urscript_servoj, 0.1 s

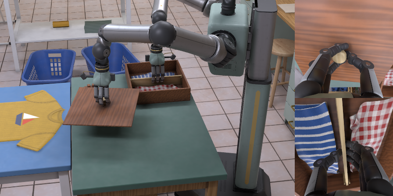R joints 110 17 -107 122 -63 11 88, 384 4 47, -4 12 -99, -30 95 13, 1, tips 0 -11 144, 23 8 146, 0 8 146, -23 8 146. L joints 131 42 -138 90 -76 26 -141, 564 386 129, -1 8 -100, 2 -100 -8, 17, tips 0 8 142, 23 3 145, 0 -26 146, -23 1 144. Torso joints 615. Base. Camera 78 2083 1191, 15 -85 -51, -99 -16 -1
servoj([1.9239, 0.2958, -1.8604, 2.1280, -1.1079, 0.1896, 1.5332]) # right
rq_move(252) # right
set_thumb([0.000, -0.011, 0.144]) # right
set_index([0.023, 0.008, 0.146]) # right
set_middle([0.000, 0.008, 0.146]) # right
set_ring([-0.023, 0.008, 0.146]) # right
servoj([2.2834, 0.7293, -2.4039, 1.5686, -1.3274, 0.4470, -2.4526]) # left
rq_move(221) # left
set_thumb([0.000, 0.008, 0.142]) # left
set_index([0.023, 0.003, 0.145]) # left
set_middle([0.000, -0.026, 0.146]) # left
set_ring([-0.023, 0.001, 0.144]) # left
set_torso([0.615])
set_base([0.000, 0.000, 0.0000])

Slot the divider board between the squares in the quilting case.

servoj([1.9229, 0.2961, -1.8611, 2.1282, -1.1073, 0.1872, 1.5337]) # right
rq_move(255) # right
set_thumb([0.000, 0.010, 0.133]) # right
set_index([0.023, -0.004, 0.141]) # right
set_middle([0.000, -0.004, 0.141]) # right
set_ring([-0.023, -0.004, 0.141]) # right
servoj([2.2880, 0.7286, -2.4030, 1.5705, -1.3316, 0.4477, -2.4518]) # left
rq_move(251) # left
set_thumb([0.000, -0.012, 0.131]) # left
set_index([0.023, 0.002, 0.145]) # left
set_middle([0.000, 0.003, 0.132]) # left
set_ring([-0.023, 0.007, 0.141]) # left
set_base([0.000, 0.000, -0.0005])
